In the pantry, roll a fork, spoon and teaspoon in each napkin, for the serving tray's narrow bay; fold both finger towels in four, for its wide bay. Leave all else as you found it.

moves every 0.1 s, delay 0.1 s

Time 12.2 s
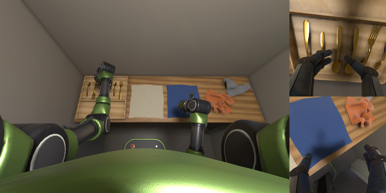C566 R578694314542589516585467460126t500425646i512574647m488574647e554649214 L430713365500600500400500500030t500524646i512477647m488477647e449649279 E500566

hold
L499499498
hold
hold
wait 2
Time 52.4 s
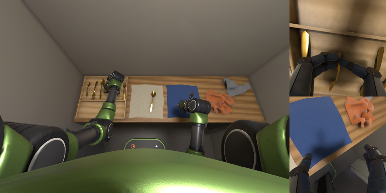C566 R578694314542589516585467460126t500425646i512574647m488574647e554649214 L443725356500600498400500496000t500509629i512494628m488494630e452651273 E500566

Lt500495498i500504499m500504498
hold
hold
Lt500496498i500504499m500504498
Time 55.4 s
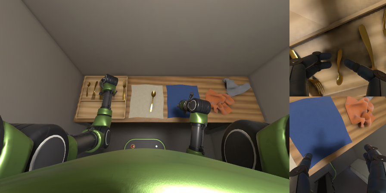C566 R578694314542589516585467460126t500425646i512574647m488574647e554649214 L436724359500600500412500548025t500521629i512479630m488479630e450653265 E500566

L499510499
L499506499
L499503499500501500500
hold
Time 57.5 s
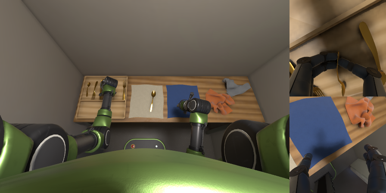C566 R578694314542589516585467460126t500425646i512574647m488574647e554649214 L435728358500600500415500553000t500509628i512492630m488492630e450653265 E500566

Lm500502499
hold
hold
L500496500t500495497i500504498m500504498
L500493500t500494497i500505498
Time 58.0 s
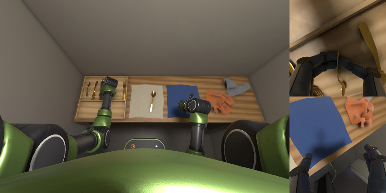C566 R578694314542589516585467460126t500425646i512574647m488574647e554649214 L435728358500600500415500553000t500509628i512492630m488492630e450653265 E500566

L501488499
L501485498
L501482498m500505498
L500481499
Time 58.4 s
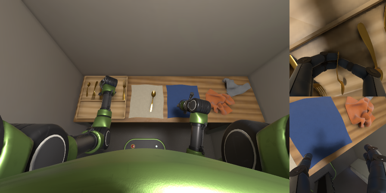C566 R578694314542589516585467460126t500425646i512574647m488574647e554649214 L435725358500600500415500553000t500508628i512492630m488492630e450653264 E500566

L500483500
L499487500
L500491500
hold
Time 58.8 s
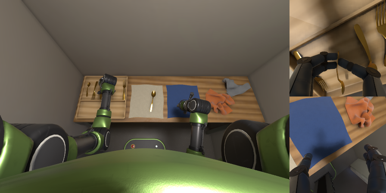C566 R578694314542589516585467460126t500425646i512574647m488574647e554649214 L435720358500600500415500553000t500508628i512492630m488493630e450653263 E500566

hold
L500499499
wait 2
L506495496501499500500
L513490492502497500500
L524485485504495499500
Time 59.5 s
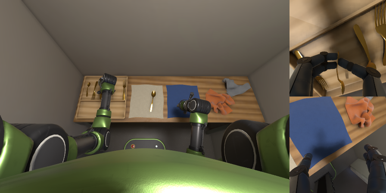C566 R578694314542589516585467460126t500425646i512574647m488574647e554649214 L436719358500600500415500553000t500508628i512492630m488493630e450653263 E500566

L533482479505493499500
L539485476505492497500
L543489476504492495500
L545494476502492493500
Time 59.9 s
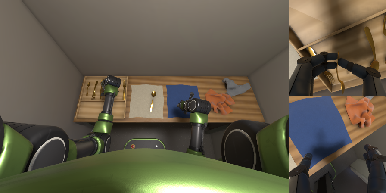C566 R578694314542589516585467460126t500425646i512574647m488574647e554649214 L444714353501600505412498547000t500508628i512492630m488493630e451654256 E500566

L546497477501493491500
L546498476501493491500
L546499475501493491500
L546499475501493491500
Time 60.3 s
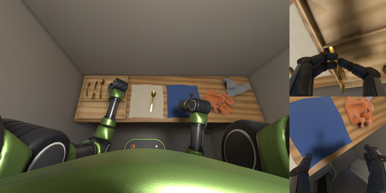C566 R578694314542589516585467460126t500425646i512574647m488574647e554649214 L459713346508599508408504540000t500508628i512492630m488493630e451655251 E500566

L547501476501493491500
L548503479500494491500
L550506481499494491500
L550507482498495491500
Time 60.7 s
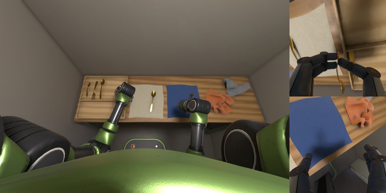C566 R578694314542589516585467460126t500425646i512574647m488574647e554649214 L474713339516598510406512533000t500508628i512492630m488493630e450655248 E500566

L549507483498495491500
L548507482498496491500
L547507482498496491500
L547507482498496491500
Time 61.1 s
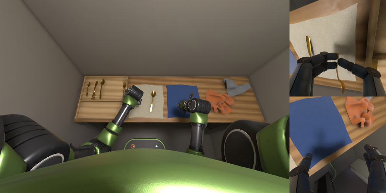C566 R578694314542589516585467460126t500425646i512574647m488574647e554649214 L489716334525596510406521527000t500508628i512492630m488493630e450655248 E500566

L547508482498496491500
L546511483498496491500
L543515484497497491500
L534518487497498492500
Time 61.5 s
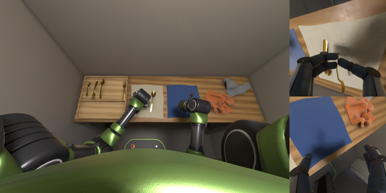C566 R578694314542589516585467460126t500425646i512574647m488574647e554649214 L505718329533594509407530522000t500508628i512492630m488493630e452655250 E500566

L525518491497499493500
L514513495
hold
hold
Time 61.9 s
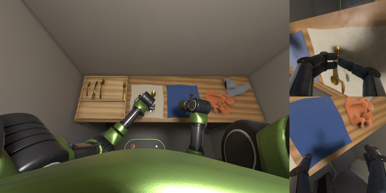C566 R577694314542589516586467460126t500425646i512574647m488574647e554649214 L514724326540592507410538520000t500508628i512492630m488493630e454654252 E500566

hold
L499500499
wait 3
L499500499
hold
hold
L499500499500501500500
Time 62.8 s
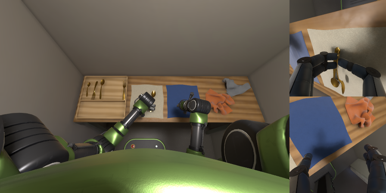C566 R577694314542589516586467460126t500425646i512574647m488574647e554649214 L514725325540591507410539519000t500508628i512492630m488493630e454654252 E500566

L500501500
L500502500499503500500
L501504500498504500500
L501505499497505500500
L501506499496506500500
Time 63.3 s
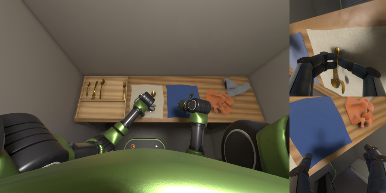C566 R578694314542589516586467460126t500425646i512574647m488574647e554649214 L514725326541591505410539521000t500508628i512492630m488493630e454654253 E500566

L501506499497505500500
L501505499497505500500
L501503499
hold
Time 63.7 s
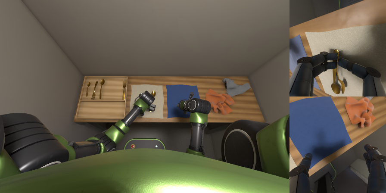C566 R578694314542589516586467460126t500425646i512574647m488574647e554649214 L515728325541591499412540525000t500508628i512492630m488493630e455654254 E500566

hold
hold
Lt500496498i500504498m500504498
L499499499t500499499i500501499m500501499
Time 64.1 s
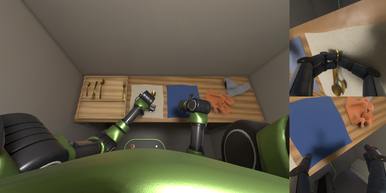C566 R577694314542589516586467460126t500425646i512574647m488574647e554649214 L515728325541591497412540526000t500508628i512492630m488493630e456654255 E500566

L498499499t500501500i500499500m500499500
Lt500502500i500498500m500498500
L498500499t500503500i500497500m500497500
Lt500504500i500496500m500496500
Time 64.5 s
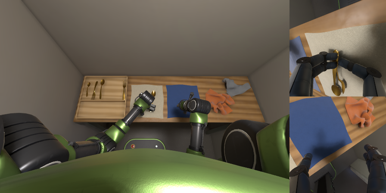C566 R577694314542589516586467460126t500425646i512574647m488574647e554649214 L515728325541591498412540526001t500510629i512491630m488492630e456654255 E500566

Lt500506500i500494500m500493500
hold
Lt500503501
Lt500502501i500498500
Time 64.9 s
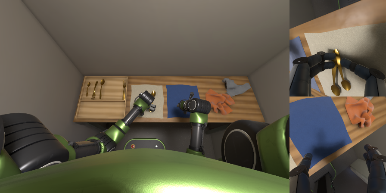C566 R578694314542589516586467460126t500425646i512574647m488574647e554649214 L515728325541591498412540526012t500515629i512486630m488486630e456654255 E500566

L499499499
L498493498500499502500
L497485498501498504500
L496477498501496505500
L496473499501496506500
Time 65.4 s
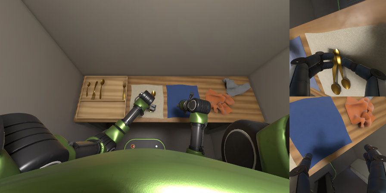C566 R577694314542589516586467460126t500425646i512574647m488574647e554649214 L514727325539592498411538525016t500517629i512484630m488484630e456654255 E500566

L497478499
hold
L499494500500499501500
hold
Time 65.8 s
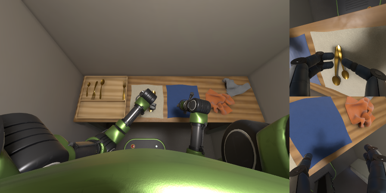C566 R578694314542589516586467460126t500425646i512574647m488574647e554649214 L513720325534594500409534522016t500517630i512484630m488484630e456654254 E500566

hold
hold
L492498502500499502500t500507500i500493500m500493500
L483496505500498503500t500515500i500485500m500485500
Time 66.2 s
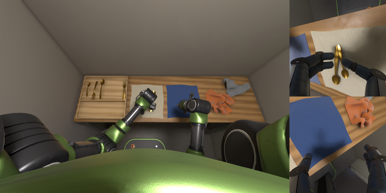C566 R577694314542589516586467460126t500425646i512574647m488574647e554649214 L513719325534594500408533522016t500517630i512484630m488484630e456654254 E500566

L469493510500497506500t500522510i500478510m500477510
L457492513499496508500t500524515i500474516m500474516
L450489516499495510500t500518513i500481513m500481513
L448488516499495510500
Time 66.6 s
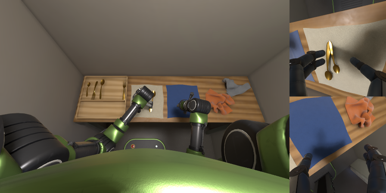C566 R577694314542589516586467460126t500425646i512574647m488574647e554649214 L503717329528596501406528519067t500542641i512458643m488458643e455654254 E500566

L448486517499495510500t500507503i500494502m500495502
L448486516499495510500
L448487518499495511500
L447487518499494511500t500501500
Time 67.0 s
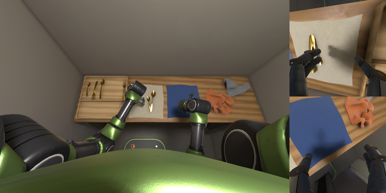C566 R578694314542589516586467460126t500425646i512574647m488574647e554649214 L487713334518598501403518513084t500551646i512450646m488450646e454654255 E500566

L447491520499494510500
L446495520499494509500
L446499521500495508500
L446501520500495507500
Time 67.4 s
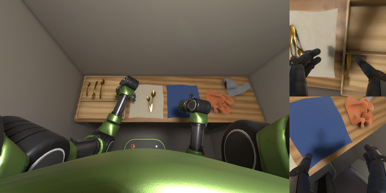C566 R578694314542589516586467460126t500425646i512574647m488574647e554649214 L470711340508600500401508507085t500552646i512449647m488450646e454654258 E500566

L446504519500495506500
L448505518500495506500
L459511514500496504500
L474515509500497503500
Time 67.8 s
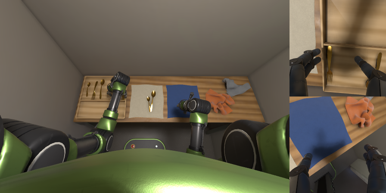C566 R578694314542589516586467460126t500425646i512574647m488574647e554649214 L453712347502600500400502501085t500552646i512449647m488450646e453653261 E500566

L487514503
hold
hold
hold
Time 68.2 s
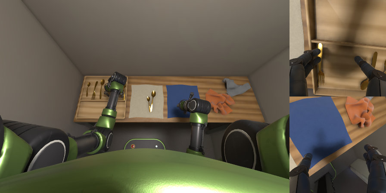C566 R578694314542589516585467460126t500425646i512574647m488574647e554649214 L449716348500600500400500500085t500552646i512449647m488450646e452653264 E500566

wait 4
L501499499
hold
hold
L500502500
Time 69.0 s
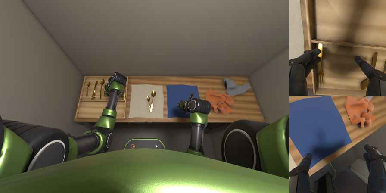C566 R578694314542589516585467460126t500425646i512574647m488574647e554649214 L449716348500600500400500500085t500552646i512449647m488450646e452653264 E500566

L501506501
L501510502
L502511503
hold
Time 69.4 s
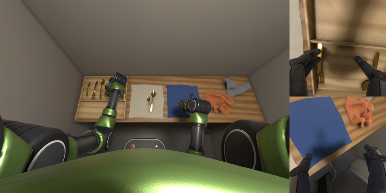C566 R578694314542589516585467460126t500425646i512574647m488574647e554649214 L449718349500600500400500500085t500552646i512449647m488450646e453653264 E500566

L501504500
hold
L500500499
hold
hold
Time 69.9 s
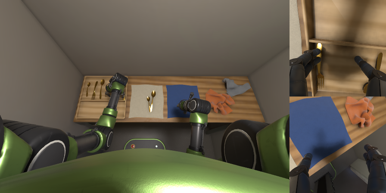C566 R578694314542589516585467460126t500425646i512574647m488574647e554649214 L449720349500600500400500500085t500552646i512449647m488450646e453653265 E500566

L500500499
L500501499
L500503499
L500504499
L500505499
L500505499
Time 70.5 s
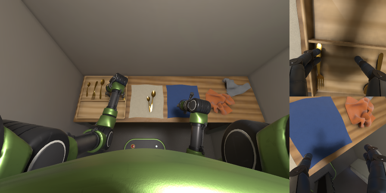C566 R578694314542589516585467460126t500425646i512574647m488574647e554649214 L449721349500600500400500500085t500552646i512449647m488450646e453653265 E500566

L500506499
L500499499
hold
Lm500499501
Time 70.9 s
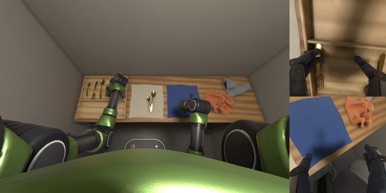C566 R578694314542589516585467460126t500425646i512574647m488574647e554649214 L449722350501600500400501500085t500552646i512449647m488450646e453653266 E500566

hold
hold
hold
L500500499
hold
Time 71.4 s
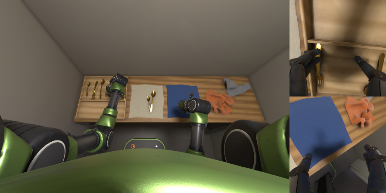C566 R578694314542589516585467460126t500425646i512574647m488574647e554649214 L449721349500600500400500500085t500552646i512449647m488449647e453653265 E500566

hold
L500501499
Lm500501499
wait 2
L499500499
L497500499
L495500499m500501501
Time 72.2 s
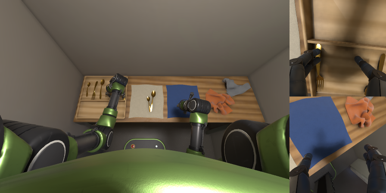C566 R578694314542589516585467460126t500425646i512574647m488574647e554649214 L449722350500600500400500500085t500552646i512449647m488449646e453653265 E500566

L492500499
L491500500
L490500500
L490500500
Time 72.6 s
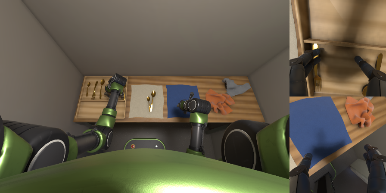C566 R578694314542589516585467460126t500425646i512574647m488574647e554649214 L447722350500600500400500499085t500552646i512449647m488450647e452653265 E500566

L490500500
L490500499m500499500
L490501499
L490501499
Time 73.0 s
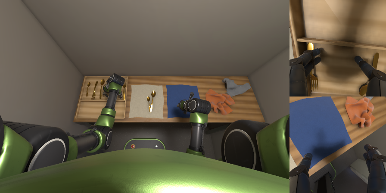C566 R578694314542589516585467460126t500425646i512574647m488574647e554649214 L444722350500600500400500500085t500552646i512449647m488450647e452653265 E500566

L490501500
L490501500
L490501500
L491501499
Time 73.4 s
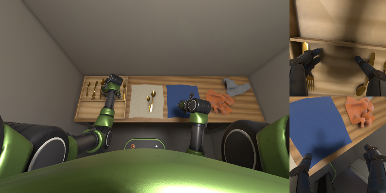C566 R578694314542589516585467460126t500425646i512574647m488574647e554649214 L441723350500600500400500499085t500552646i512449647m488449647e451653265 E500566

L492501499
hold
hold
hold
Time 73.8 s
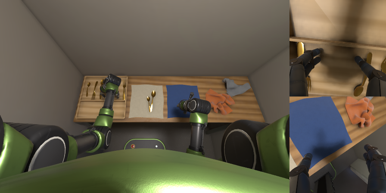C566 R578694314542589516585467460126t500425646i512574647m488574647e554649214 L439723350500600500400500500085t500552646i512449647m488449647e451653265 E500566

hold
L502493501
L504487503
L505481504501500501500
L506480504
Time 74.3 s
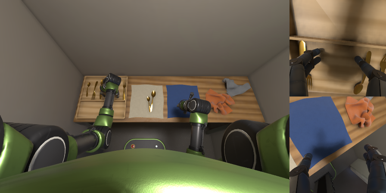C566 R578694314542589516585467460126t500425646i512574647m488574647e554649214 L439721351500600500400500500085t500552646i512449647m488449647e451653265 E500566

L504484502
L503491501500501500500
L501496500
hold
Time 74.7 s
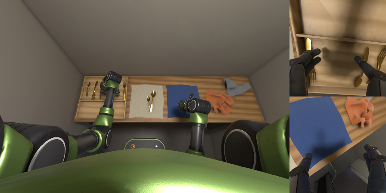C566 R578694314542589516585467460126t500425646i512574647m488574647e554649214 L440717351499600500400499500085t500552646i512449647m488449647e451653266 E500566

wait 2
L501499501t500509500i500492500m500491500
L503499504t500517500i500483500m500483500
L505499509t500521500i500483501m500483501
L507499514m500488500
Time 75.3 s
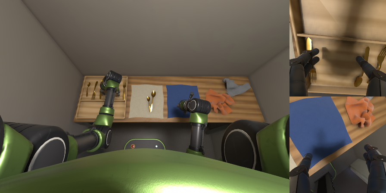C566 R578694314542589516585467460126t500425646i512574647m488574647e554649214 L441716352500600500400500500100t500559646i512442647m488442647e451653266 E500566

L508498516t500508499i500491499m500491499
L509498517t500503500
L509498516
L508499516i500498500
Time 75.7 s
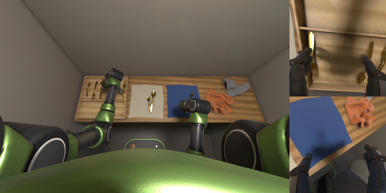C566 R578694314542589516585467460126t500425646i512574647m488574647e554649214 L443716357499600500400499500126t500574645i512428647m488427647e452651271 E500566

L507499513
L505499510
L504499506
hold
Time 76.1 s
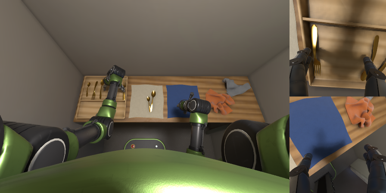C566 R578694314542589516585467460126t500425646i512574647m488574647e554649214 L445716361499600500400499500126t500575646i512425646m488426646e453650276 E500566

hold
hold
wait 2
L500501499
L500502499
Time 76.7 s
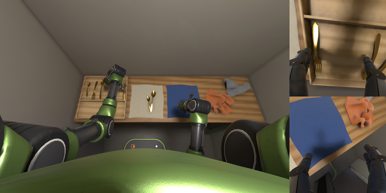C566 R578694314542589516585467460126t500425646i512574647m488574647e554649214 L446716362500600500400500500126t500575646i512426647m488426646e453650277 E500566

L500504499
L500506500
L500507499
L500507499
